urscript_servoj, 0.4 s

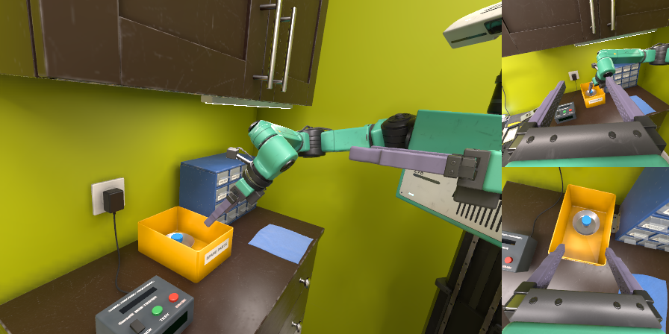R joints 62 54 -61 103 -141 92 78, 529 -256 1007, 48 -37 -80, -61 -79 0, 80. L joints 1 22 14 142 -98 67 -29, 374 46 1245, 56 -83 -7, -83 -55 -6, 80. Torso joints 830. Camera 629 333 1300, -27 -93 -26, -96 25 10
servoj([1.0883, 0.9402, -1.0682, 1.7985, -2.4592, 1.6079, 1.3637]) # right
rq_move(0) # right
servoj([0.0163, 0.3817, 0.2506, 2.4858, -1.7095, 1.1661, -0.5048]) # left
rq_move(0) # left
set_torso([0.830])

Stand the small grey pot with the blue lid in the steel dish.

halt
